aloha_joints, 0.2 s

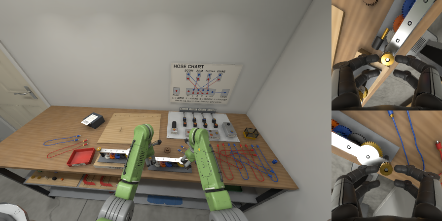R joints -9 -27 84 49 130 134 -159, 464 -140 86, 0 0 -100, 47 -88 0, 29, tips 19 -23 130, 18 23 130, -18 23 131, -18 -23 130. L joints -11 -8 51 73 113 156 152, 481 121 85, 0 0 -100, -88 -48 0, 30, tips 18 23 131, 18 -23 130, -18 -23 130, -18 23 130. Torso joints 776. Base. Camera 119 3 774, 77 3 -63, 3 -100 0
[-0.190, -0.147, 0.895, 1.273, 1.971, 2.726, 2.657, 0.24, 0.018, 0.023, 0.131, 0.018, -0.023, 0.130, -0.018, -0.023, 0.130, -0.018, 0.023, 0.130, -0.149, -0.477, 1.464, 0.859, 2.277, 2.336, -2.780, 0.23, 0.019, -0.023, 0.130, 0.018, 0.023, 0.130, -0.018, 0.023, 0.131, -0.018, -0.023, 0.130, 0.776, 0.000, 0.000, 0.000]

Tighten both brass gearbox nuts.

[-0.191, -0.148, 0.895, 1.278, 1.972, 2.723, 2.654, 0.16, 0.018, 0.017, 0.131, 0.018, -0.018, 0.130, -0.018, -0.018, 0.130, -0.018, 0.018, 0.130, -0.149, -0.478, 1.465, 0.859, 2.276, 2.336, -2.778, 0.16, 0.019, -0.018, 0.130, 0.018, 0.018, 0.130, -0.018, 0.018, 0.131, -0.018, -0.018, 0.130, 0.776, 0.000, 0.000, 0.000]
